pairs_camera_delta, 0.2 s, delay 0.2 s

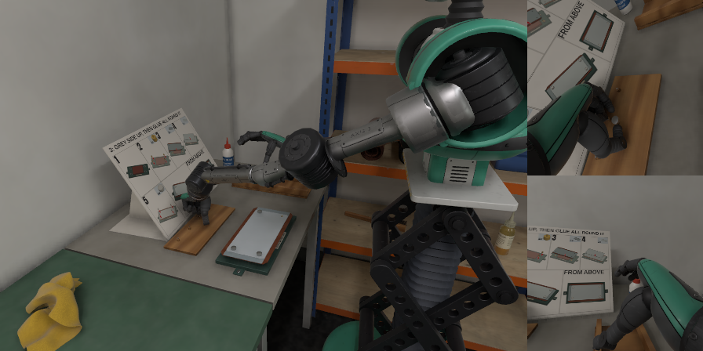R -49 -77 1235, -79 61 8, -57 -77 29, 96, tips 15 -23 117, 21 97 124, 4 111 124, -13 106 120, -28 114 95. L -183 136 1068, 1 90 43, 36 40 -84, 13, tips 17 -27 106, 17 -66 107, 6 -43 74, -10 -40 66, -21 -39 60. Base. Camera 579, -1 -90 -43

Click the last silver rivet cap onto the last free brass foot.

R: position x=+0 y=+0 z=+0 rotation rx=-0.1 ry=+0.0 rz=+0.0 thumb thumb_x=+0 thumb_y=+0 thumb_z=+0 index index_x=+0 index_y=+0 index_z=+0 middle middle_x=+0 middle_y=-1 middle_z=+0 little little_x=+0 little_y=+0 little_z=+0 | L: position x=+0 y=+2 z=+0 rotation rx=+0.0 ry=-0.1 rz=+0.1 grip=-6 thumb thumb_x=+0 thumb_y=-5 thumb_z=+0 index index_x=+0 index_y=+4 index_z=+0 middle middle_x=+0 middle_y=-1 middle_z=-1 ring ring_x=+0 ring_y=+0 ring_z=+0 little little_x=+0 little_y=+0 little_z=+0
